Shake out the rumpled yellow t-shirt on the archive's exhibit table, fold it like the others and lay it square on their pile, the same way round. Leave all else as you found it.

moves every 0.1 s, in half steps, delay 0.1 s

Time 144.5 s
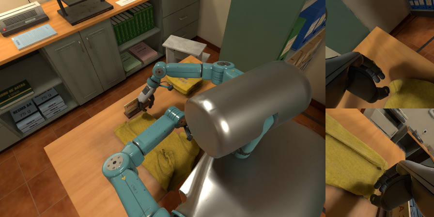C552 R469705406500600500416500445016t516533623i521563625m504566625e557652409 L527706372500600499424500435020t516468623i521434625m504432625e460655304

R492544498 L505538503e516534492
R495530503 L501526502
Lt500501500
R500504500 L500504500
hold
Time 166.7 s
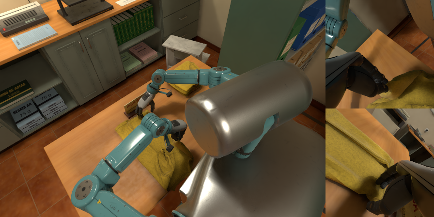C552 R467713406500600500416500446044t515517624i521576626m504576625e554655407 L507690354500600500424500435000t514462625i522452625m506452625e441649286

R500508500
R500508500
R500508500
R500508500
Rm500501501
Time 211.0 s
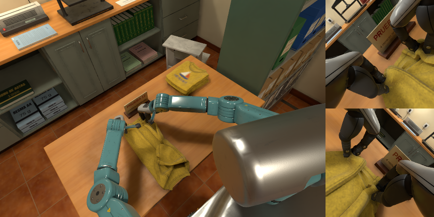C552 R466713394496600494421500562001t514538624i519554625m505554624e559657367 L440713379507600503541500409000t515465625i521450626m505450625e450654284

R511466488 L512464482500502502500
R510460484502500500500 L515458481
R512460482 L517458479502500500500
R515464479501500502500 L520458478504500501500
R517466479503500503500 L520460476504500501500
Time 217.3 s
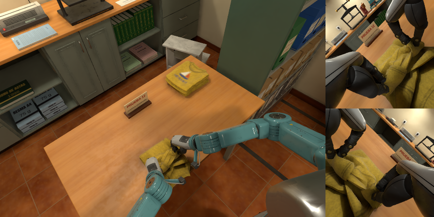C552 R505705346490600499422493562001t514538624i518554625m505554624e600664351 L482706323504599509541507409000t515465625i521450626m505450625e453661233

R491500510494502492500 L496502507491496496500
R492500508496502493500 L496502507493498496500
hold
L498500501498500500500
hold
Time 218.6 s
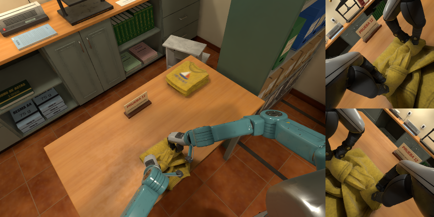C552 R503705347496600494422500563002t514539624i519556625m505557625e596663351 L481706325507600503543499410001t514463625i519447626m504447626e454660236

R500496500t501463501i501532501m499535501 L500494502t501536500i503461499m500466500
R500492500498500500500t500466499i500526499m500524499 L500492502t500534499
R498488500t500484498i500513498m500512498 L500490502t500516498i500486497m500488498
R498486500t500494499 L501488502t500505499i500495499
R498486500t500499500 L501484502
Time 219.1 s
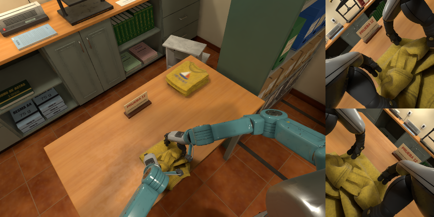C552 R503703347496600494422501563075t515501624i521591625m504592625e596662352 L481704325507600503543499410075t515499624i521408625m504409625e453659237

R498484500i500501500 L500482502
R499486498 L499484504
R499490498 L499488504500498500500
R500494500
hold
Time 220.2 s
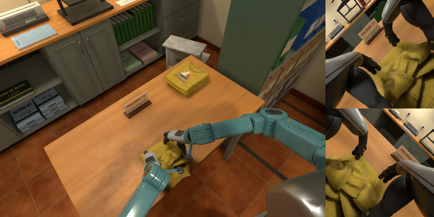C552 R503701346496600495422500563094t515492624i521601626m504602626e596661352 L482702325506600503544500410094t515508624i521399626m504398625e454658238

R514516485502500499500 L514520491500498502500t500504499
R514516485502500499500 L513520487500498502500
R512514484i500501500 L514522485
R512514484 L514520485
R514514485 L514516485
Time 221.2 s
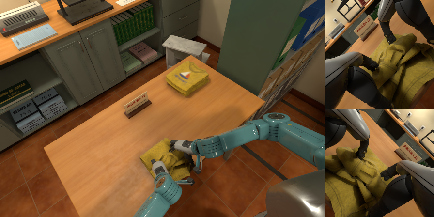C552 R511706338495600498422498563096t515488623i521605624m504606625e601666350 L490709318504600504545502411096t515512623i521395624m504394625e455663234

R517502479e510502500 L517502481501500502500
R518500478502500500500e508502500 L516502483503500503500
R518500478504500501500e509504498 L515502481
R518502478503500503500 L515502479501500502500
R514502483 L512504482
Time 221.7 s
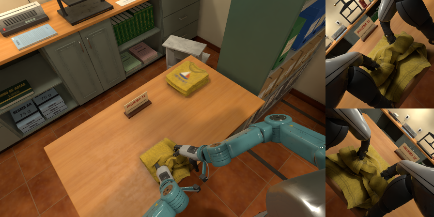C552 R515706332494600500423495563096t515488623i521605624m504606625e604668349 L494709313501600506545505411096t515512623i521395624m504394625e456665232

R511504490 L509504490
R505502495 L503502495500500500500
hold
R500500500
hold
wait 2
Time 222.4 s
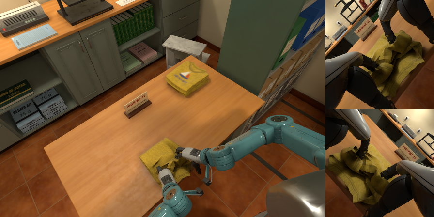C552 R517707331493600500423495563096t515488623i521605624m504606625e605668349 L495710311501600506545505411096t515512623i521395624m504394625e456666231

R505502495503500503500 L503502495503500503500
R511504488509500506500 L507506489509502506500
R517510481512498509500 L511510480513502507500
R518512478514498512500 L512512476516502510500
R518514478515498514500 L516512475518502510500
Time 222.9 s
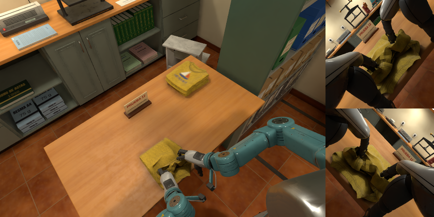C552 R519708328487599508423485562096t515488623i521605624m504606625e608671347 L496712308496599514544515411096t515512623i521395624m504394625e457669227

R518516478515498514500 L516512477518502510500
R517516479515498516500 L514514477518502510500
R515518481513498515500 L513514479518500510500e510516476
R515518481513498515500e522516487 L515514481518500510500
R514518483513500515500e520514486 L514514483518502510500
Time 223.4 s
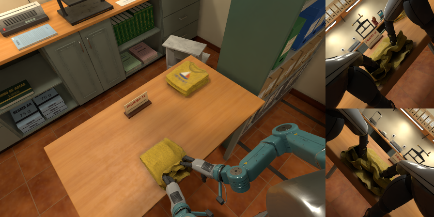C552 R523712323474594520425467557096t515488623i521605624m504606625e614676342 L500715303487594531541533415096t515512623i521395624m504394625e460673220

R513516487511500513500 L512514486514502510500
R509512490508500508500 L509512490511500507500
R503508495505498505500
L500502498502500500500
hold
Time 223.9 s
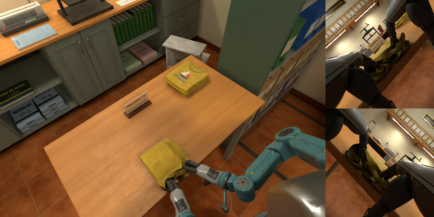C552 R524715321467591526427458554096t515488623i521605624m504606625e617678340 L502717301482591538538542418096t515512623i521395624m504394625e462676217

hold
hold
R503500497 L505500495
R508500492502500500500 L511500488502498500500
R514500485501498502500 L517500479504496501500
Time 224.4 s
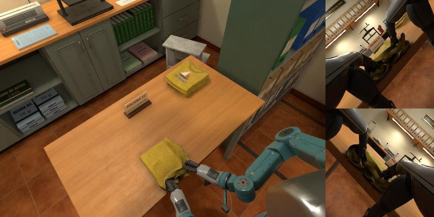C552 R525715321466590526427457554096t515488623i521605624m504606625e618678340 L503717300482591539538542418096t515512623i521395624m504394625e463676216

R519498482501498504500 L523500475503496503500
R521498480503496505500 L524500475505494503500
R522496485504494507500 L523498481507492504500
R518492494508492510500 L517496490507492504500
R512486503507490512500 L507496496
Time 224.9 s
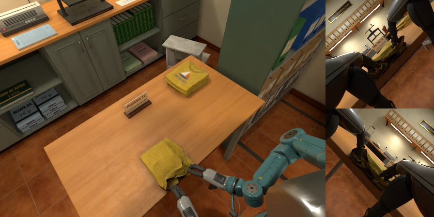C552 R530713317460587528428451549096t515488623i521605624m504606625e624678339 L508716295478588542542548423096t515512623i521395624m504394625e468681214

R505490503506492510500
hold
R498500500
hold
hold
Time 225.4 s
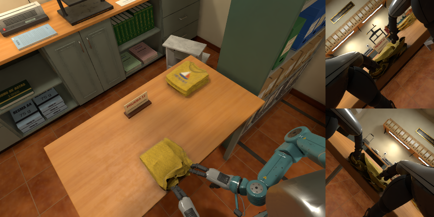C552 R530712317455585529428447545096t515488623i521605624m504606625e626677339 L508716295477588542542548423096t515512623i521395624m504394625e469682214

hold
hold
R500500502
hold
R500500502
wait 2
R500494502501498502500 L495488503502502500500e488492505
R501488504501496504500 L489476504502504500500
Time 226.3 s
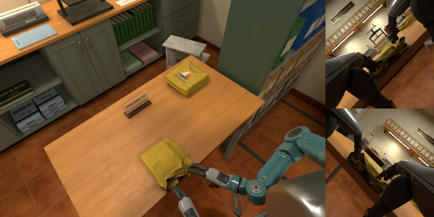C552 R530712318455584529428446545096t515488623i521605624m504606625e626677340 L508715295477587543542549423096t515512623i521395624m504394625e468681214

R499486512502494507500e507482514 L484468506503508503500
R496488518504492507500 L481468510505508503500
R492492523508490510500 L480474516509502504500
R492496527507490514500 L481484520511492507500
R491498529508488516500 L484490525515486508500
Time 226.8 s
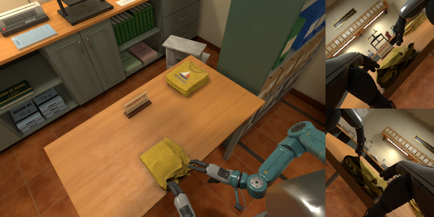C552 R528709322446579529430439537096t515488623i521605624m504606625e630672343 L503708298475584549538555426096t515512623i521395624m504394625e464678214

R489500530508488516500 L487496528517484508500
R489502528507490514500 L488502526514482510500
R490504524504492511500 L491506522514480510500
R489508520504494509500 L493510519514480512500e530522528
R490514518504494509500 L494514517514480512500
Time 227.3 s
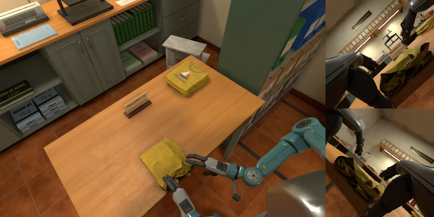C552 R525709329435570528435429528096t515488623i521605624m504606625e632669345 L499708305460574554544567440096t515512623i521395624m504394625e471683220

R492516517504494509500 L494518517512480511500
R495518513502494509500 L496524518512480509500
R496516507502496507500 L497522512510484509500
R497514503503496505500 L501518506509490506500
R498508501 L501510502503494503500
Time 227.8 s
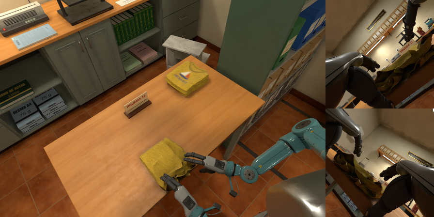C552 R524713332429565527439424523096t515488623i521605624m504606625e632670344 L498713308446565554546576455096t515512623i521395624m504394625e480688225

R500504500
hold
hold
hold
R500504500 L500506500
R500508498 L500510500
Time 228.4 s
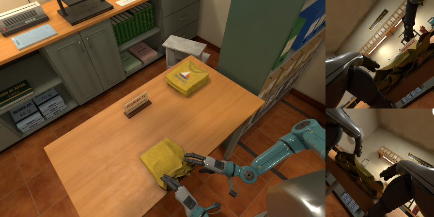C552 R524714332429565527439424522096t515488623i521605624m504606625e632671344 L498714309445565553546576455096t515512623i521395624m504394625e481689225

R500516498 L502518499
R500522498e490506498 L503524497
R502524499 L502526499
R502522500500500502500 L502526500
R500524498 L502526500
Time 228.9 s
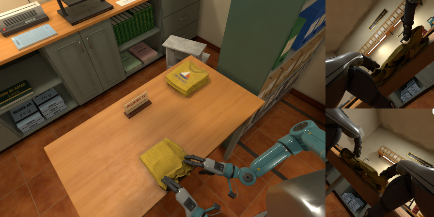C552 R524719332428564527440423522096t515488623i521605624m504606625e630672343 L499720308445565553546576455096t515512623i521395624m504394625e483690225

R499524498 L502524499500502500500
R498518500 L500520498
R500512500 L500516500e501500504
L500508500e499500506
hold
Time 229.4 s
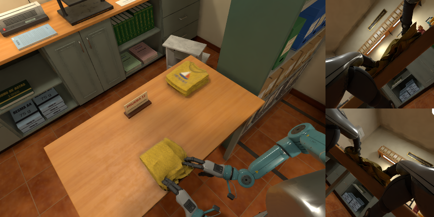C552 R524723331428564527440423522096t515488623i521605624m504606625e629674341 L499724308446564554546576455096t515512623i521395624m504393625e484690225

hold
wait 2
R500502500 L500502500m501501501
R500504500 L500504500
R498504500 L500504500
R500504500 L500504500
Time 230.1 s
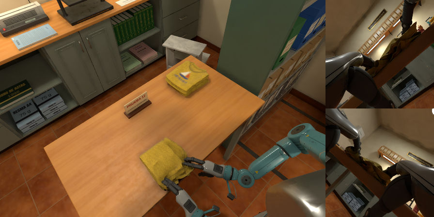C552 R524723331428564527440423522096t515488623i521605624m504606625e629675341 L499724308446564554546576455096t515512623i521394624m505393626e484691225

R500504500 Lm500501500
R500504500
R500504500 L500502500
R500504500
Rm500500501
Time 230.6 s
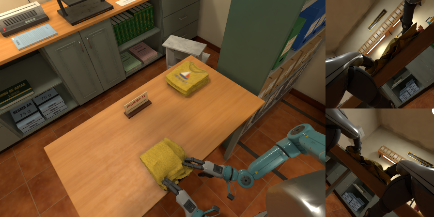C552 R524724331428564527440423522096t515488623i521605624m504607625e629675341 L499725308446564554546577455096t515512623i521394624m504393625e484691225

R500502500i500501500
Rm501499501
Lm499502500
Ri500501500
Li499500500
R500502500i500499500m500498500 L500502500
hold
R500502500 Li500502500
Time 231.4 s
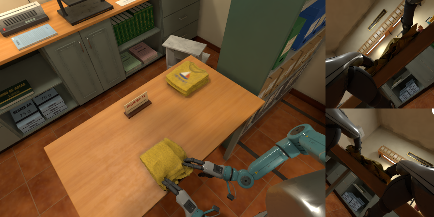C552 R524724331428564527440423522096t515488623i521604625m504606625e629675341 L499725308446564554546576455096t515512623i521393624m503393625e484691225

R500504500i500502499 L500502502m501502501
Ri500503499 L500504502i500503501
Ri500504499 L500502500i500504501
R503502497 L503502495i500506502
R506502493 L506502493i500507502m500503500
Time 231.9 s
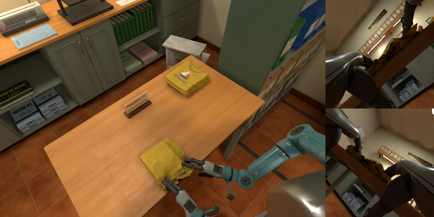C552 R524725331428564527440423522096t515488623i521607624m504607625e629675341 L499725308446564554546577455096t515512623i521395624m504393626e484691225

R507502489 L508504492i500508502
R507502489m499498500 L509504490i500509502m500503500
R506502491 L509504490i500509502
R508502492i500499500 L507504489i500510503
R508502492 L507504489i500511503
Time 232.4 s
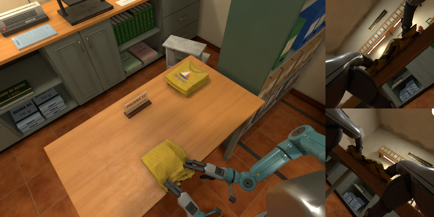C552 R526725329428564527440423522096t515488623i521607623m503607625e630676340 L501725306446564554546577455096t515512623i521397625m504394625e485691224

R506502491i500498501m501497501 L507504489i500513503
R506502491 L507504489
R506502491m501496501 L507504489
R506502491 L507504487m500501500
R506502491i500498501 L507504487i499511502
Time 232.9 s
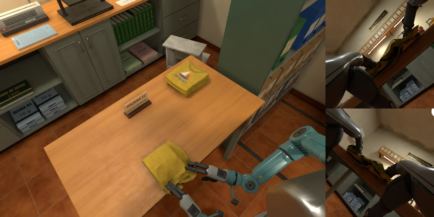C552 R527725326428564527440423522096t515488623i521607624m504608625e631676339 L503725303445564554546577455096t515512623i521399625m504395625e486692223

R508502492m501495501 L509506490m500500501
R506502491i500497501 L506504491m500499500
L504504493
Rm500495501
Lm500499500
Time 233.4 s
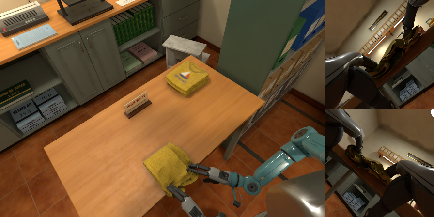C552 R529725325428564527440423522096t515488623i521606624m504607625e632676338 L504724302446564554546577455096t515512623i521400625m504394625e486692222

hold
Rm500495500
hold
Rt500504501i500496501 Lm500501500
R496494501t500508502i500491502m500499501 L498498501t500496501i500503501m500505500
R489482502i500492501 L493488504i500501500e501502486
R483474502t500506501i500493501m500500501 L488478507t500496501i501500500m500505500e500500484
R479472503i500495500 L484474506t500493501m500505500
R481474504i500496500 L486474509m500505500
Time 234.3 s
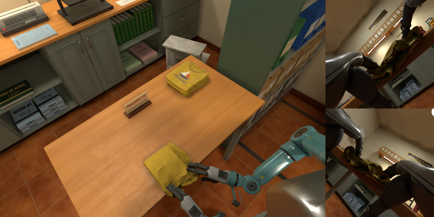C552 R526721325428564527440423522091t515495625i521597626m504606626e631675339 L502721303446565554546576455093t515508624i521401626m504399625e485692219

R485478503i500496500 L489478510t500495500i500499500m500505500
R489480502i500496500 L492480508t500497500m500505500
R489482502t500496500i500496500 L492484506t500497500m500505500
R492484500t500495499i500496500 L493486504t500496500m500505500
R492486498i500496500 L495490505m500505500
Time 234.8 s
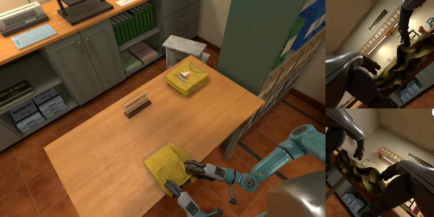C552 R523716326428564527440423522088t515495625i521590626m504606626e630675340 L500716305446565554546576455083t515501625i521399626m504407625e483691220

R496490499i500496500 L497494503t500497500m500505500
Ri500496500 Lt500497500m500505500
Ri500496500 Lt500497500m500505500
Ri500496500 Lt500497500m500505500
Ri500496500 Lt500497500m500505500
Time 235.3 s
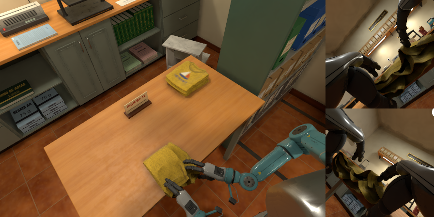C552 R522714325428564527440423522088t515492624i521584626m504606626e630675341 L499715305446565554546576455074t515496625i521399626m505414625e483691220

Ri500496500 Lt500497500m500505500
Ri500495500 Lt500497500m500505500
Ri500495500 Lt500497500m500505500
Ri500495500 Lt500497500m500505500
Ri500495500 Lt500497500m500505500
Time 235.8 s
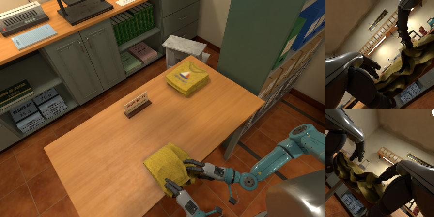C552 R522714325428564527440423522085t515492624i521578626m504606626e630675341 L499715305446565554546576455067t515492625i521399626m505422625e483691220

Ri500495500 Lt500497500m500505500
Ri500494500 Lt500497500m500505500
Ri500494500 Lt500497500m499505500
Ri500494500 Lt500497500m499505500
Ri500494500 Lt500497500m500505500
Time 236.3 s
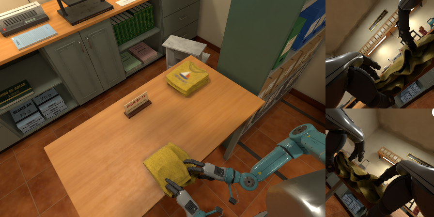C552 R522714325428564527440423522081t515492624i521569626m504606626e630675341 L499715305446565554546576455059t515488625i521399626m504429625e483691220

Ri500494500 Lt500497500m500505500
Ri500494500 Lt500497500m500505500
Ri500494500 Lt500497500m500505500
Ri500494500 Lt500497500m500505500
Ri500494500 Lt500496500m500506500
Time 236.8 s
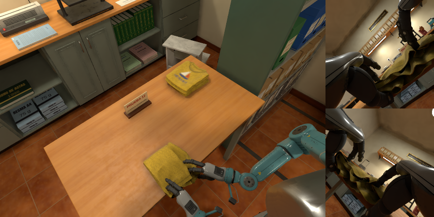C552 R522714325428564527440423522076t515492624i521561626m504606626e630675341 L499715305446565554546576455051t516484625i521399626m504436626e483691220

Ri500494500 Lm500506500
Ri500493500 Lt500496500m500506500
Ri500493499m500500499 Lt500496500m500506500
Ri500492498 Lt499496500m500507499
Rt500505501i500496498m500499500 Lt499496500m500507499
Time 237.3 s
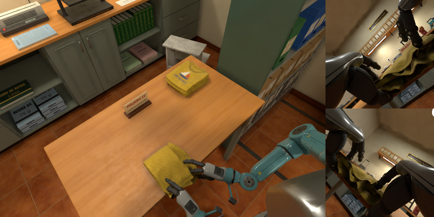C552 R522714325428564527440423522072t515492624i521552626m504606625e630675341 L499715305446565554546576455043t516480625i521399626m504443626e483691220

Rt500515503i499492497m500495501 L500500500t500495500m500507499
Rt500505500i500498500m500495500 Lt500495500m500507499
Lt500495500m500507499
Rm500496499 Lt500495500m501503499
Rt500500499m500495500 Lt500494499m501502498
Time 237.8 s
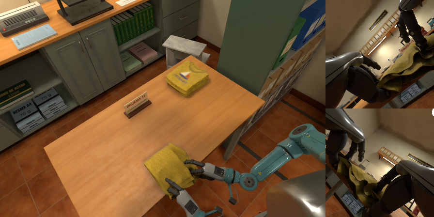C552 R522714325428564527440423522059t515499625i521547624m504601625e630675341 L499715305446564554546577455035t515474625i521399626m503448627e483691220

Rt500503500m500495500
Rt500504500m500494500 Lt500495499
Rt500505500m500495500
Rm500495500
Rt500505500m500495500
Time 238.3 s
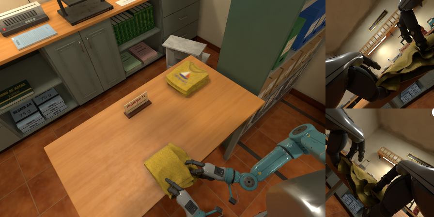C552 R522714325428564527440423522052t515503625i521547624m504593625e630675341 L499715305446564554546576455031t516469624i521399626m504447627e483691220

Rt500505500i500502501m500495500 Lt499497500
Rt500506500m500495500
Rt500506500m500495500 Lt500495498i500505501m500506497
Rt500507500m500495500 Lt501483494i499513502m501510495
Rt500507500m500495500 Lt503474489i499521502m501514493
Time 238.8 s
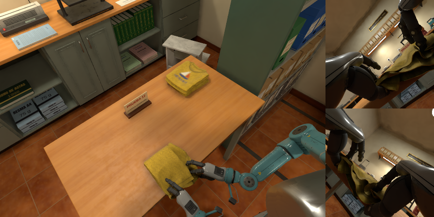C552 R522714325428564527440423522041t515511625i521548625m504585625e630675341 L499715305446564554546576455028t516467624i521402626m504447627e483691220

Rt500507500m500495500 Lt502475489i499518501m501514493
Rt500507500m500495500 Lt502480491
Rt499507500m500495500 Li500505500m503515493
Rt499507500m500495500 Lt500484494i500510496m504515493
Rt500506500m500495500 Lt499485495
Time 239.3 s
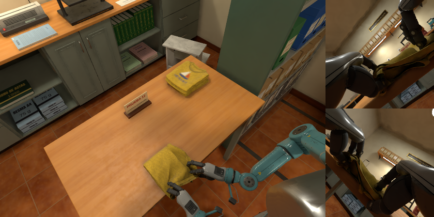C552 R522714325428564527440423522028t515520625i521548625m504578625e630675341 L499715305445564554546577455000t520449617i520422628m503449626e483691220

Rt500507500m500495500 Lt498484495i500508497
Rt500507500m500495500 Lt497486493i500505499
Rt500507499m500495500 Lt497486493
Rt500507499m500495500 Lt497486492i500506499
Rt500507499m500495500
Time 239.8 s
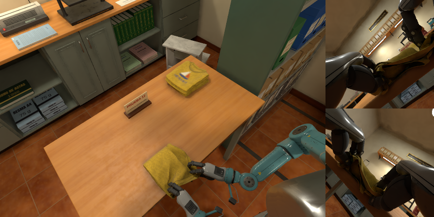C552 R522714325428564527440423522016t516529625i521549625m504570625e630675341 L499715305445564554546577455000t522445619i520426625m504448627e483691220

Rm500495500
Rm500495500
Rt499505500m500495500
Rt499506500m500495500
Rm500495500
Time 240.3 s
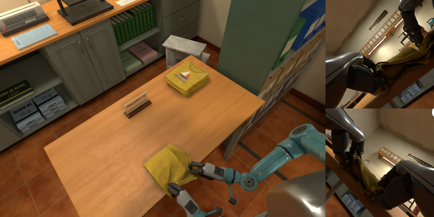C552 R522714325428564527440423522009t515532625i521550626m504563625e630675341 L499715305445564554546577455000t522445619i520426625m504448627e483691220

Rt500508499m500495500
Rt500503499m500495500
Rm500494500
Rm500494499
Rm500494499
